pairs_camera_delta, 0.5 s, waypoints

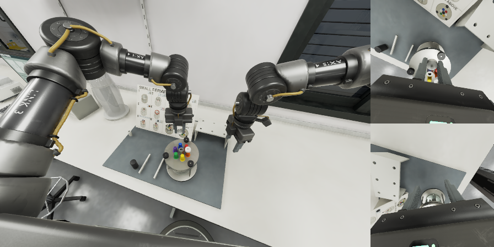R 203 84 533, 0 70 72, 19 70 -68, 60. L -26 32 585, 0 69 72, 100 0 0, 25. Base. Camera 681, 0 -70 -72

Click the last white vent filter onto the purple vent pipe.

R: position x=+0 y=+0 z=+0 rotation rx=+0.0 ry=+0.0 rz=+0.0 | L: position x=-23 y=+47 z=-32 rotation rx=-0.4 ry=-0.1 rz=+0.1 grip=-25 | base forward=+0 left=+0 turn_left=+0.0
